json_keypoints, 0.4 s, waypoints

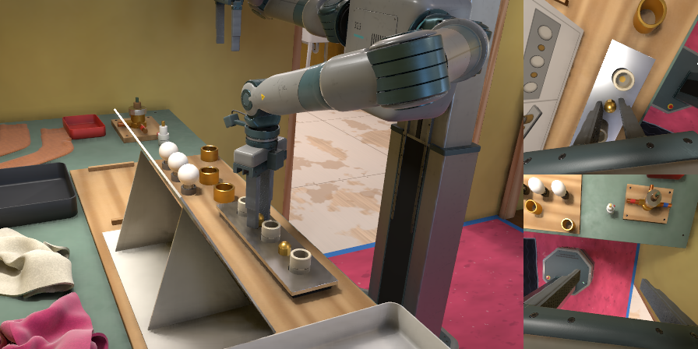R 335 -458 302, 0 0 -100, 0 -100 0, 128. L 494 198 51, 0 1 -100, -82 -57 0, 34. Base. Camera 894 1105 567, -37 -84 -39, -92 39 4
{"right": {"points": [335.5, -457.8, 422.4, 335.3, -383.6, 302.6, 335.3, -531.6, 302.3]}, "left": {"points": [493.9, 197.8, 170.7, 471.6, 183.3, 50.6, 515.9, 213.7, 50.7]}, "base": [0.0, 0.0, 0.000]}

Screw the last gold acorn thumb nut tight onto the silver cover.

{"right": {"points": [335.2, -457.6, 422.4, 335.0, -383.6, 302.5, 335.1, -531.6, 302.4]}, "left": {"points": [494.5, 199.1, 173.4, 483.2, 175.2, 53.3, 505.4, 224.0, 53.5]}, "base": [-0.1, 0.1, 0.000]}
